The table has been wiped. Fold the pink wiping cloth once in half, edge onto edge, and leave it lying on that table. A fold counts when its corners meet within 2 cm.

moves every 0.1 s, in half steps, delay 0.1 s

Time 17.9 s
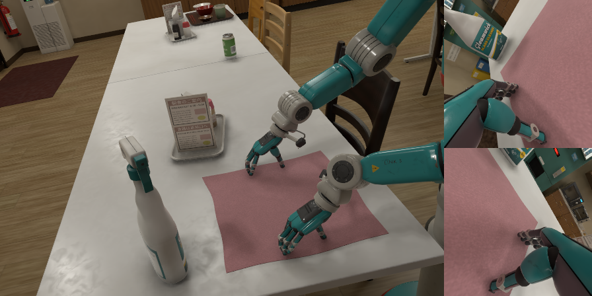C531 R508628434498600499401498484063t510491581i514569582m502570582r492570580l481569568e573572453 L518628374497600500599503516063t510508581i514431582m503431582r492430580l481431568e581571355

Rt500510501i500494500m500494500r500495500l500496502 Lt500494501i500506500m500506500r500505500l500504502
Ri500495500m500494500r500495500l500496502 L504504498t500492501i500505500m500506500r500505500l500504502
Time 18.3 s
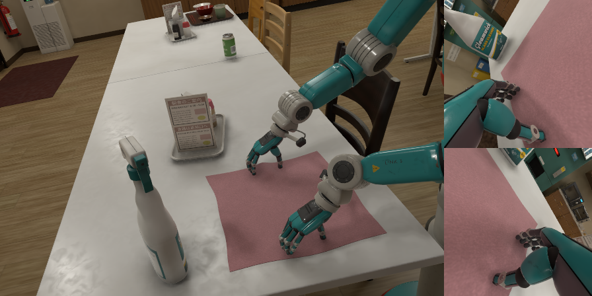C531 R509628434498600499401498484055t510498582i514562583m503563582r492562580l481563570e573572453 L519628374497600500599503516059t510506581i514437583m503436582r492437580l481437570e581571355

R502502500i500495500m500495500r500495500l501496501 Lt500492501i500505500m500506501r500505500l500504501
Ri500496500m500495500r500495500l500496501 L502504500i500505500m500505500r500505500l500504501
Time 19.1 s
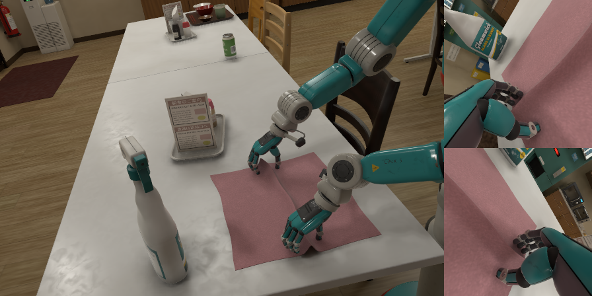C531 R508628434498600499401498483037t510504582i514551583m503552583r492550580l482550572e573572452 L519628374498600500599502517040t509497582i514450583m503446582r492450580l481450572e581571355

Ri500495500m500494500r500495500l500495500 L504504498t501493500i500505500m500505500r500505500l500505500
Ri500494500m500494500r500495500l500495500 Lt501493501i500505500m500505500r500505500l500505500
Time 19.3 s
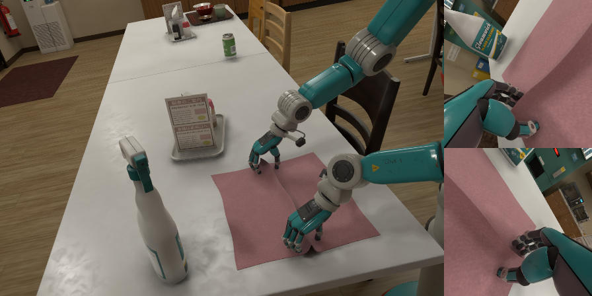C531 R508628434498600499401498483033t509505582i514547583m503549583r492547580l482546572e573572453 L519628374498600500599502516035t509496581i514453583m503449582r492453580l481454572e581571355

Ri500494500m500495500r500495500l500495500 Lt500493501i500505500m500504500r500505500l501505500
Ri500494500m500494500r500495500l500495500 Li500505500m500504500r500505500l501505500
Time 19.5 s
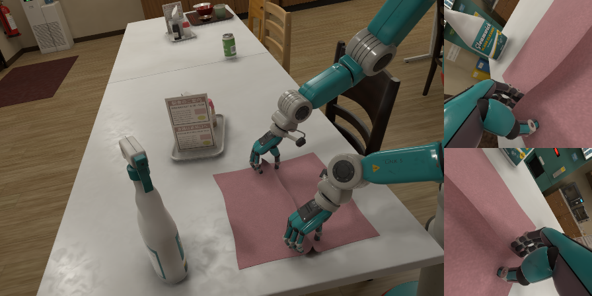C531 R508628434498600499401498483029t509506582i514544583m503546583r492543580l482543572e573572453 L519628374498600500599502516031t510494582i514456583m503452582r492456580l481457572e581571354

Rt501500500i500494500m500494500r500495500l500495500 L502504498i500505500m500504500r500505500l500505500
Ri500494500m500494500r500495500l500495500 Li500506500m500504500r500505500l500505500
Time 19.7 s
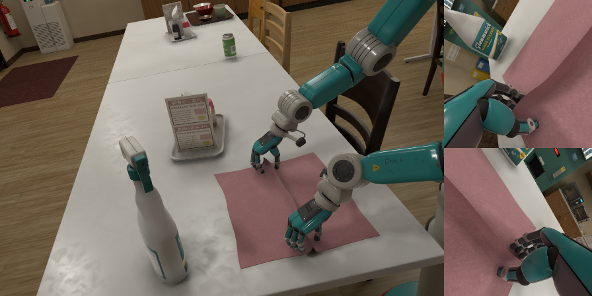C531 R508628434498600499401498483026t509506582i514540583m503542583r492540580l481540572e573572452 L519628374498600500599502517028t509494582i514458583m503454582r492460580l482460572e581571354

Ri500494500m500494500r500495500l500495500 L502502498i500506500m500504500r500505500l500505500
Ri500494499m500495500r500495500l500495500 Lt500498500i500506500m500504501r500505500l500505500
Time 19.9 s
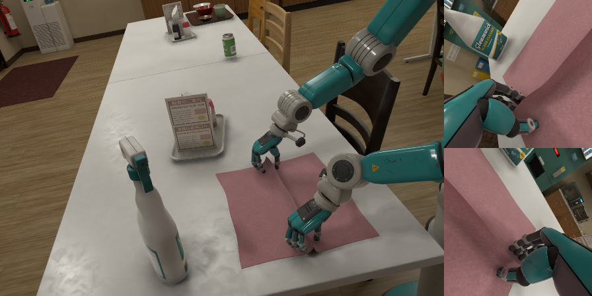C531 R508628434498600499401498483023t510505582i514536583m503539583r492537580l481537572e573572452 L519628374498600500599502517025t509494582i514462583m503456582r492463580l482463572e581571354

Rt500501500i500494498m500495500r500494500l501495500 Li500507499m500504500r500505500l500505500
Ri500495498m500495500r500494500l501496500 L504504500i500507498m500505500r500505500l501504500
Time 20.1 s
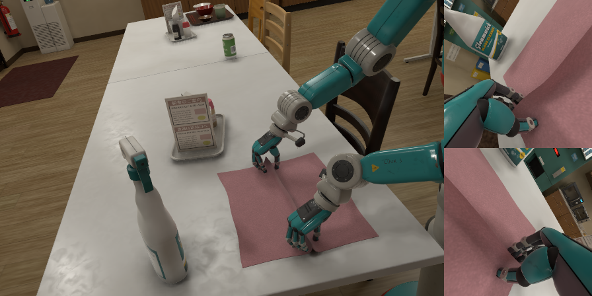C531 R508628434498600499401498483019t510505582i514532583m503535583r492534581l481534572e573572452 L518628374498600500599502517021t509493582i514465583m503459583r492466581l481466572e581571354

Rm500495500 Lm500505500r500505500
Rm500495500 Li500503499m500505500
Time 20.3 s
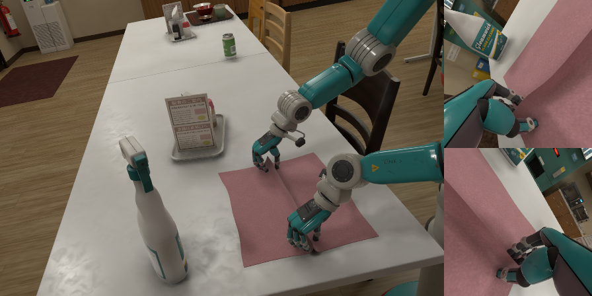C531 R508628434498600499401498483017t509504582i514529581m503532583r492530581l482531572e573572453 L518628374498600500599502517017t509493582i514470582m503462583r492469581l482469572e581571354

Lm500505500
Rr500499500 Lt501500500m500505500
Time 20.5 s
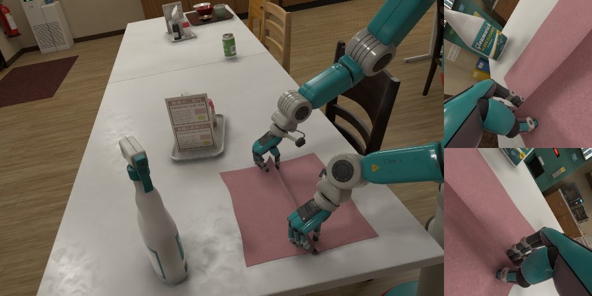C531 R508628434498600499401498483016t509503582i514529581m502529583r492529581l482530572e573572453 L518628374498600500599502517015t509493582i514471581m503465583r492471581l482470572e581571354

Lm500505500
Rt501513500i500502501 Lm500505500
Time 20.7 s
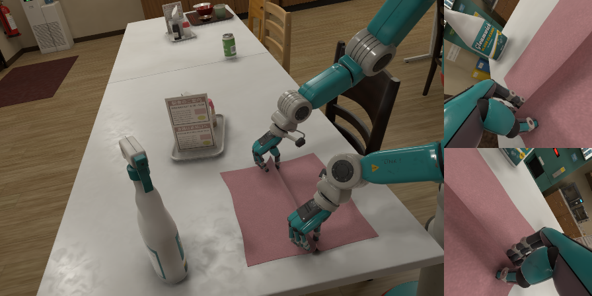C531 R508628434498600499401498483016t509503582i514529581m502529583r492529581l482530572e573572453 L518628374498600500599502516014t509494582i514472581m503468583r492472581l482470572e581571354

Rt501519498i499499499m501497498 Lt501487499i499503499m500501499
Rt502523496i499496498m501496498 Lt501480497i499505497m500501498
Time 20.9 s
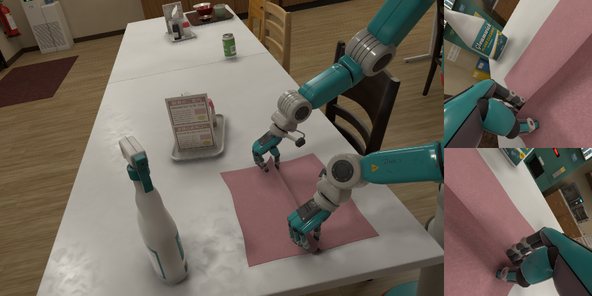C531 R508628434498600499401498483014t510505582i514530582m503529583r492528581l482530572e573572453 L518628374497600500599503516014t510495582i514472581m503470583r492472581l482470572e581571354

Rt501521496i499494498m501495498 Lt502477496i499507497m500502498
Lt502482496
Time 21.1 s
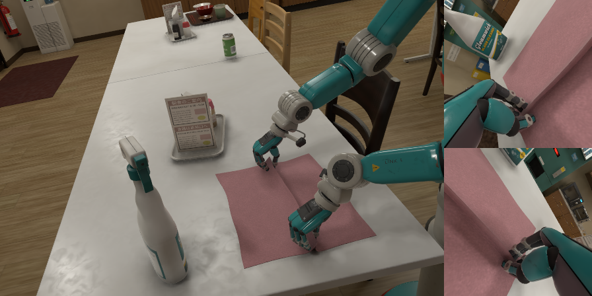C531 R508628434498600499401498483002t510516581i513528580m504527582r492528581l482530572e573572453 L519628374498600500599502516004t510486582i513473580m503470581r492471581l482470572e581571354

Rt501514497i500495498
Ri500495497 L504502498t501485496m501502500
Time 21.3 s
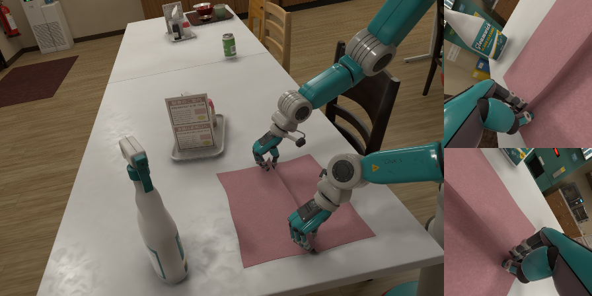C531 R508628434498600499401498483001t510516582i513527580m503526582r492528581l482530572e573572453 L519628374498600500599502516001t510484582i513474580m503472581r492471581l482470572e581571354

R504502500t501515496
hold
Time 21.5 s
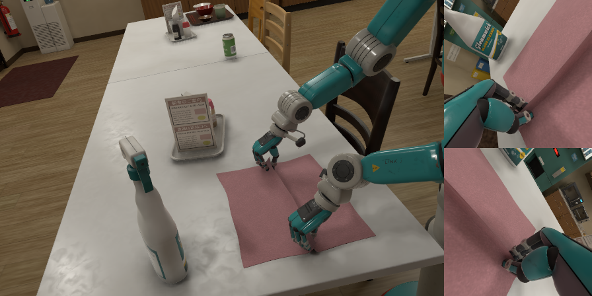C531 R508628434498600499401498483001t510516582i513527581m503527582r492528581l482530572e573572453 L519628374498600500599502516001t510483582i513473581m503472581r492471581l482470572e581571354

hold
R504486500500500502500 L504486498498500502500
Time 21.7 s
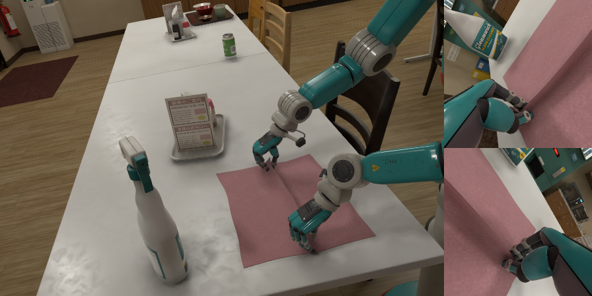C531 R508628434498600499401498483001t510516582i513527580m503527582r492528581l482530572e573572453 L519628374497600500599502516001t510483582i513473581m504472581r492471581l482470572e581571354

R504466500498500506500 L502466498498500506500
R500436500499500512500 L500438498499500510500
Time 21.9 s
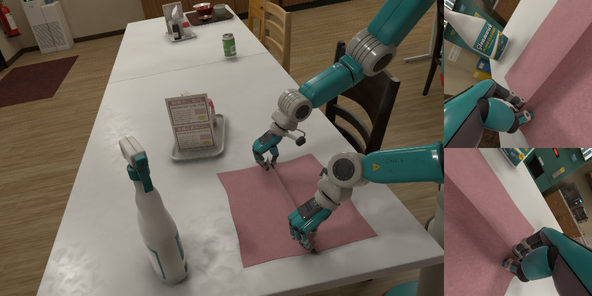C531 R508626434497600499401497483000t510517582i513527581m502527583r492528581l482530572e574572453 L518626374497600499599503517000t510483582i513473581m504472582r492471581l482470572e581571354

R498414500497500516500 L498416498497500514500
R490404499497500516500 L490406497497500516500
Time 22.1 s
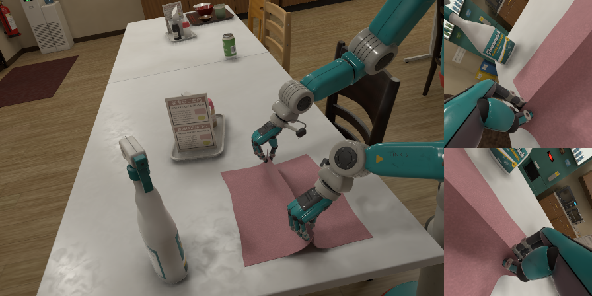C531 R508619434492600499402492483000t510517582i513528581m502527583r492528581l482530572e576573456 L518619374493600499598508516000t510482582i513473581m504472582r492471581l482470572e583571350

R482406497497500516500 L482406495497500516500
R469410494497500516500 L469410492497500516500
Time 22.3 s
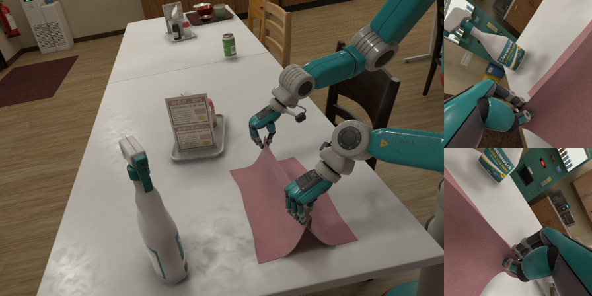C531 R506609434486599497402486483000t510517582i513528581m502527583r492528581l482530572e578572459 L516609373486599498598514516000t510482582i513473581m504472582r492471581l482470572e583570347

R459418493497500516500 L459418491497500516500
R451434492497500514500 L449434492497500516500e464472501
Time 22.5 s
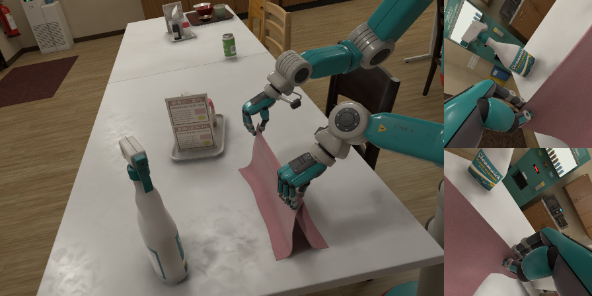C531 R502600433480598496403480484000t510517582i513528581m502527583r492528581l482530572e576571460 L512600373481598497597520516000t510482582i513472581m504472582r492471581l482470572e582568345

R447452490499500512500 L445452490497500514500
R451474490499500510500 L451474490497500510500
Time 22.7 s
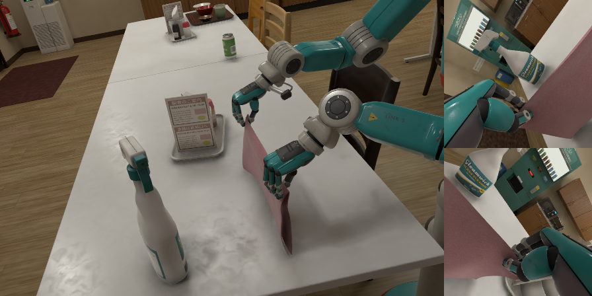C531 R496594432476597496404475484000t510517582i513528581m502527583r492528581l482530572e572569459 L506593372475597496595525516000t510482582i513472581m504472582r492471581l482470572e578565345

R463490493499500508500 L463490493499500508500
R482498495498500506500 L482498495
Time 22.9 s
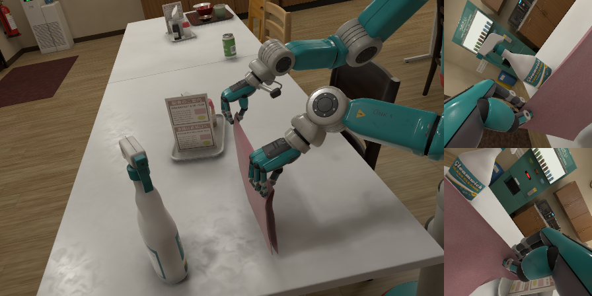C531 R491592431473596495405472484000t510517582i513528581m502527583r492528581l482530572e568567457 L501592371472596495595528516000t510482582i513472581m504472582r492471581l482470572e575563347

R496498498
hold
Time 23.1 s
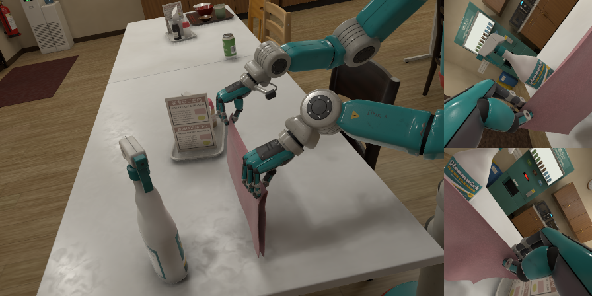C531 R489592431471596495406470484000t510517582i513528581m502527583r492528581l482530572e567567455 L499592370471596495594529516000t510482582i513472581m504472582r492471581l482470572e574562348

hold
hold
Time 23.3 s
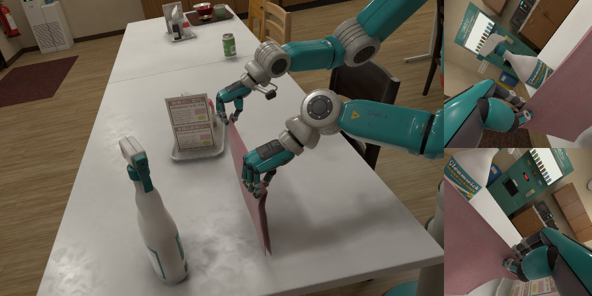C531 R489592431471595495406470484000t510517582i513528581m502527583r492528581l482530572e566567455 L499592370471596495594529516000t510482582i513472581m504472582r492471581l482470572e574562348

hold
hold
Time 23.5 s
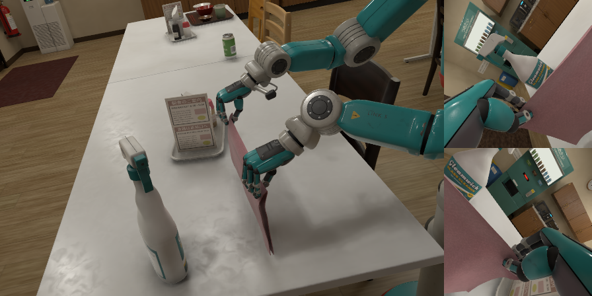C531 R489592431471595495406470484000t510517582i513528581m502527583r492528581l482530572e566567455 L499592370471596495594529516000t510482582i513472581m504472582r492471581l482470572e574562348

hold
hold
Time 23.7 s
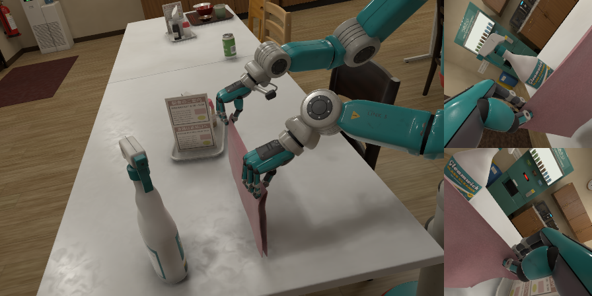C531 R489592431471595495406470484000t510517582i513528581m502527583r492528581l482530572e566567455 L499592370471596495594529516000t510482582i513472581m504472582r492471581l482470572e574562348

hold
hold
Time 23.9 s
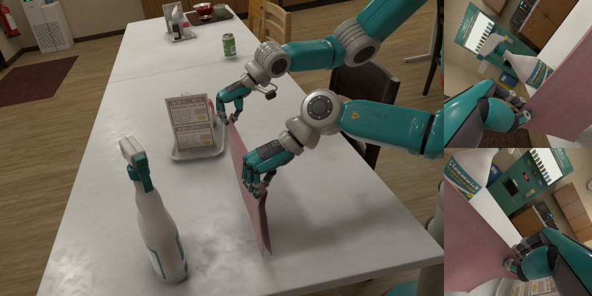C531 R489592431471595495406470484000t510517582i513528581m502527583r492528581l482530572e566567455 L499592370471596495594529516000t510482582i513472581m504472582r492471581l482470572e574562348

hold
hold
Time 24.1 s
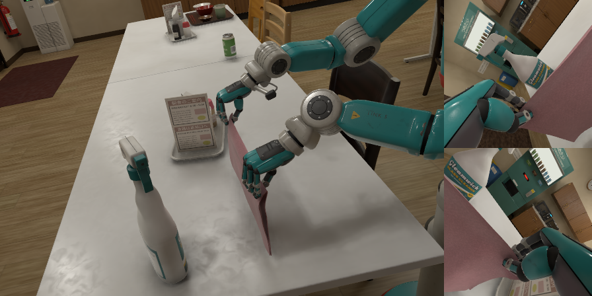C531 R489592431471595495406470484000t510517582i513528581m502527583r492528581l482530572e566567455 L499592370471596495594529516000t510482582i513472581m504472582r492471581l482470572e574562348

hold
hold
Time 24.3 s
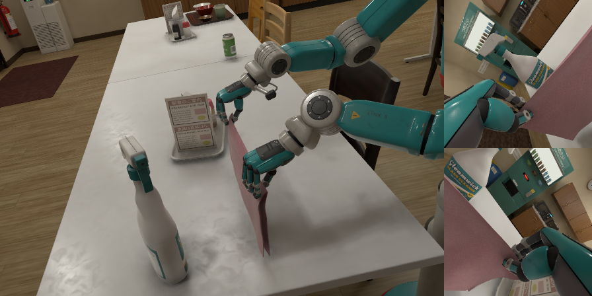C531 R489592431471595495406470484000t510517582i513528581m502527583r492528581l482530572e566567455 L499592370471596495594529516000t510482582i513472581m504472582r492471581l482470572e574562348

hold
hold
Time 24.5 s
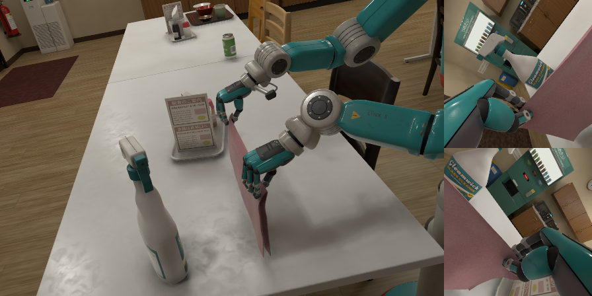C531 R489592431471595495406470484000t510517582i513528581m502527583r492528581l482530572e566567455 L499592370471596495594529516000t510482582i513472581m504472582r492471581l482470572e574562348

hold
hold
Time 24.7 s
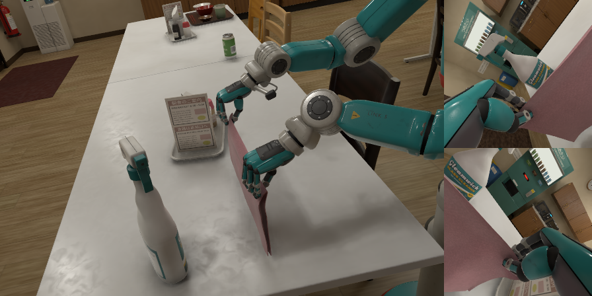C531 R489592431471595495406470484000t510517582i513528581m502527583r492528581l482530572e566567455 L499592370471596495594529516000t510482582i513472581m504472582r492471581l482470572e574562348

hold
hold
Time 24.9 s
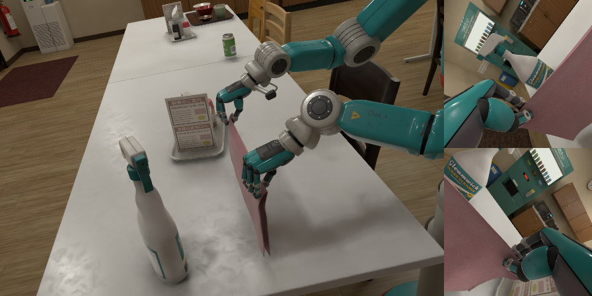C531 R489592431471595495406470484000t510517582i513528581m502527583r492528581l482530572e566567455 L499592370471596495594529516000t510482582i513472581m504472582r492471581l482470572e574562348

R518506503500500502500 L518506503500500502500
R537516505 L535516505
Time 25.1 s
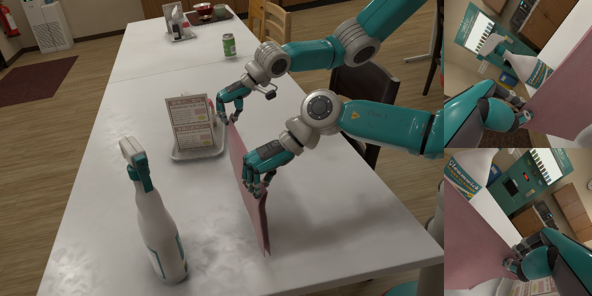C531 R489592431471595495406470484000t510517582i513528581m502527583r492528581l482530572e566567455 L499592370471596495594530516000t510482582i513472581m504472582r492471581l482470572e574562348

R551526508500500504500 L551528508498500504500
R559534509500500506500 L561536509498500506500
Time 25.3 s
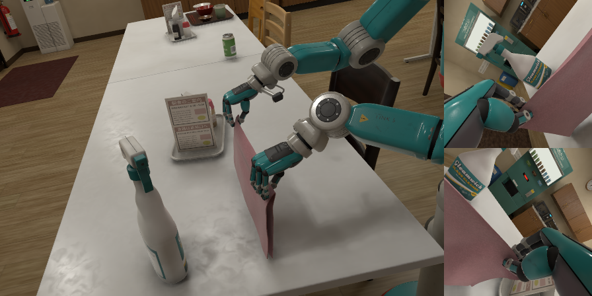C531 R494594432470595495406469484000t510517582i513528581m502527583r492528581l482530572e570568457 L504594371470595495594531516000t510482582i513472581m504472582r492471581l482470572e576564347

R563540509498500506500 L563540511498500506500
R561542509498502506500 L561542509498500506500
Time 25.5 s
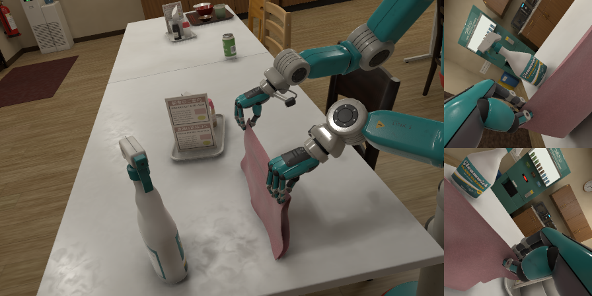C531 R500598433467594495407467484000t510517582i513528581m502527583r492528581l482530572e575571459 L510598372468594494593533516000t510482582i513472581m504472582r492471581l482470572e581568346

R559544509498502506500 L559544509500502506500
R559546509498500506500 L559546509500502506500
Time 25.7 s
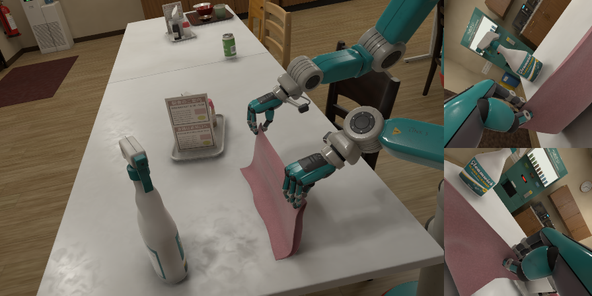C531 R506603434465594495408465485000t510517582i513528581m502527583r492528581l482530572e582574460 L516603373465594494592535515000t510482582i513472581m504472582r492471581l482470572e586571345

R557548510500500506500 L557546510498500506500e540516501
R555548508500500506500 L555548510498500506500e536514503
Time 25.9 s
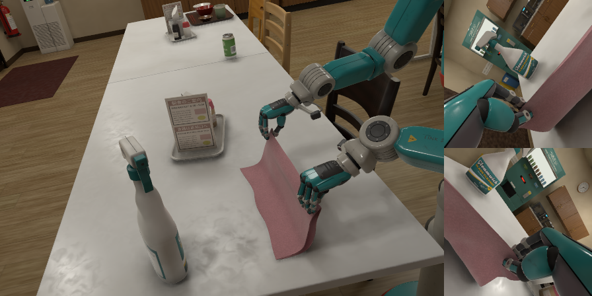C531 R512608435463593494408463485000t510517582i513528581m502527583r492528581l482530572e589576461 L522608374463593494592537515000t510482582i513472581m504472582r492471581l482470572e592573345

R555550508498500506500 L555550508498500506500e537514507
R553550508 L553552508500500506500
